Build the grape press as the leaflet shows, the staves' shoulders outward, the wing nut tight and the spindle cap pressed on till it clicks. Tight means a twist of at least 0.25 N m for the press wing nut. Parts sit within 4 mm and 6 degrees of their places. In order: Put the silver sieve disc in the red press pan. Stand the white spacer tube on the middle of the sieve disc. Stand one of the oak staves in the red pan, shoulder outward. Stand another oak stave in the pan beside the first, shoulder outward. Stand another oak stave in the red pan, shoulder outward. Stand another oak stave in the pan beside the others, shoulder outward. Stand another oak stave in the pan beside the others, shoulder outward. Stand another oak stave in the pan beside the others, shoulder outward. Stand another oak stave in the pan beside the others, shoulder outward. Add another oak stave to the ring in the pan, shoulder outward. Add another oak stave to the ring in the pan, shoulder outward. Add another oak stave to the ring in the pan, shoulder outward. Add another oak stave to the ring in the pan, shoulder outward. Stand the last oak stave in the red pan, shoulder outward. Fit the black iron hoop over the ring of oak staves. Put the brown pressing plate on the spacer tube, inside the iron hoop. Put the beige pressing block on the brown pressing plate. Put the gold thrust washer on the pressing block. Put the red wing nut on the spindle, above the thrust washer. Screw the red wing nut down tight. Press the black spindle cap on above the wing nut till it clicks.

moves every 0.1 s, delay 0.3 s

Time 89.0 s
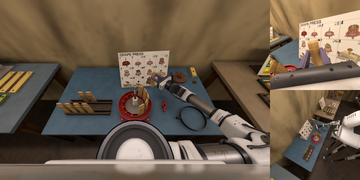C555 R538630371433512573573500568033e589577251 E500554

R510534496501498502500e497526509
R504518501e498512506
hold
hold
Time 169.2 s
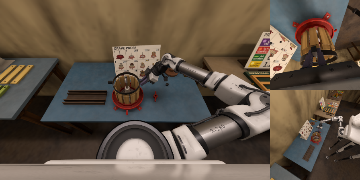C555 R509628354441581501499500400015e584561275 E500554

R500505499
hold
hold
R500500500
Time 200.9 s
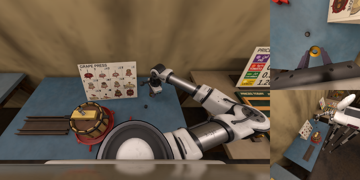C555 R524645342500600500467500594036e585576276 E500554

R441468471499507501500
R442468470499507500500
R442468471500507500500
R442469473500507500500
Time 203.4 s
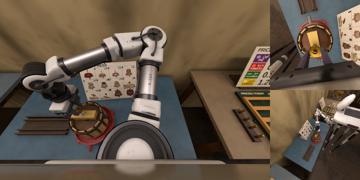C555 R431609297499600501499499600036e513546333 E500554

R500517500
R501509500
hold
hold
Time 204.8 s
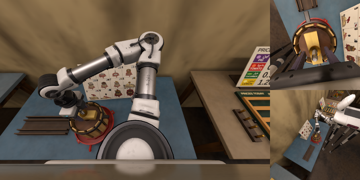C555 R431619297499600501499499600062e513550335 E500554

R501459501
R501457500
R501464500
R500477500
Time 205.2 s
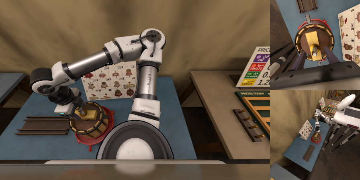C555 R431611297499600501499499600062e513548334 E500554

R499489500
hold
hold
hold
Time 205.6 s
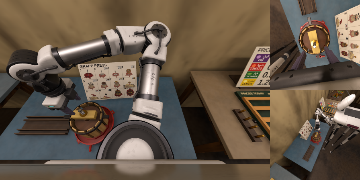C555 R431598297499600501499499600062e515542331 E500554

hold
B499500500
B490497500
B476492501
B460487502
B451484502
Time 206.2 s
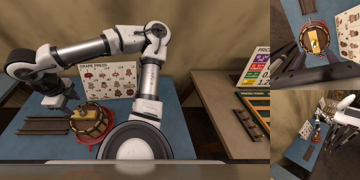C555 R431598297499600500499500600062e515541331 E500554

B451484502
B460486501
B475491501
hold
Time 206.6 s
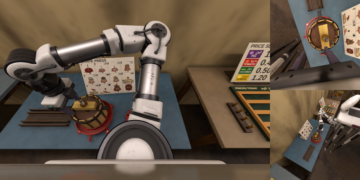C554 R431598297499600501499499600062e515542332 E500554

hold
hold
hold
hold
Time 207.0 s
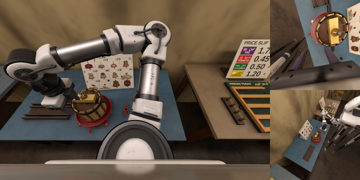C555 R431598297499600501499499600062e515541331 E500554

hold
hold
R512504506500495500496
R526509512500488500500
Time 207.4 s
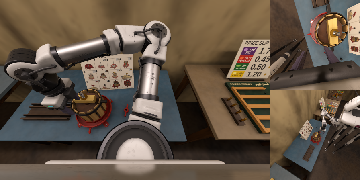C555 R431598297499600501499499600062e515541331 E500554

R540519521500480500500
R547527526500474500500
R550534529500470499500
R550538529500468499500
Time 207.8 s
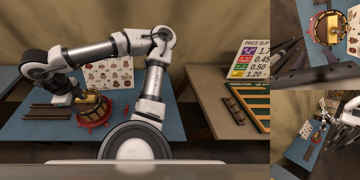C555 R437601300499600501489499599058e521544331 E500554

R549540528500467499500
R548541526500466500500
R544543523500465500500
R539547520501466499500
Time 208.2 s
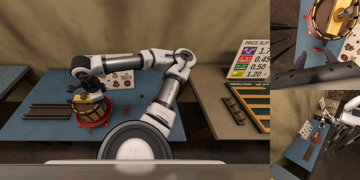C555 R459617313499600500444500583058e549566324 E500554

R533553516501467499500
R528558514501468499500
R521562511500471499500
R515562508500475500500
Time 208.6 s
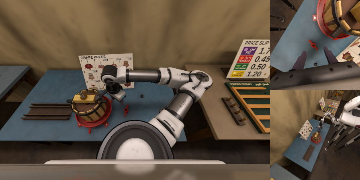C555 R475635321500600500413500549058e565580310 E500554

R508552504501484500500e501520493
R503539501e499519496
R500521500
R500508500500500500500
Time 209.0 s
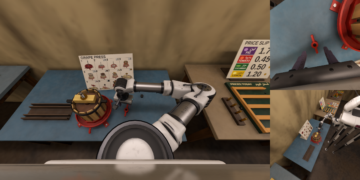C555 R482659324500600500401500517058e569589304 E500554

hold
R500499500
hold
hold
hold
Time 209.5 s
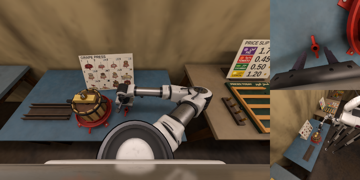C555 R482665324500600500401500516058e569591304 E500554

R500500501
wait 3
R501514500500501500500
R500527500
R500530499500501500500
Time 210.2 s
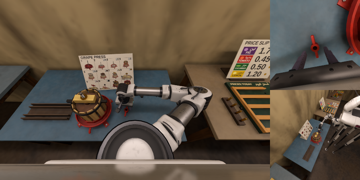C555 R482665325500600500401500516058e569591304 E500554

R500522500
R501511500
R500504500
hold
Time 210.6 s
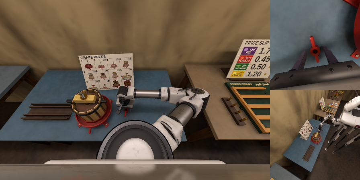C555 R482674324500600500401500517058e568596304 E500554

R500500500500500500460
R500500500500500500460
R500500500500500500460
hold
R500500500500500500460
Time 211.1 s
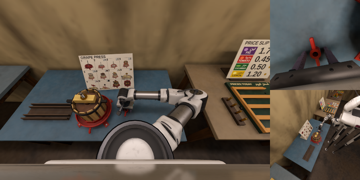C555 R482676325500600500401500517058e568596304 E500554

R500500500500500500466
hold
hold
R500484499e501496499
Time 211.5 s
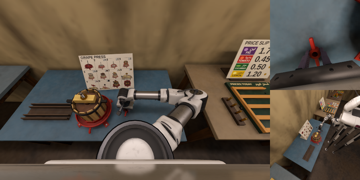C555 R482676325500600500401500517033e568596304 E500554

R500466499e504487499
R500446498e506476500
R498435497e504468504
R493430498e499466509
R487432500e492469515
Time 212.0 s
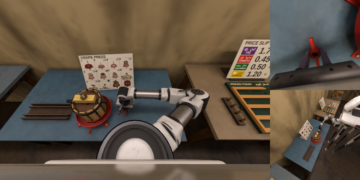C555 R482667324500600500401500517033e569592303 E500554

R478435501
R470438501
R462442500
R456446500
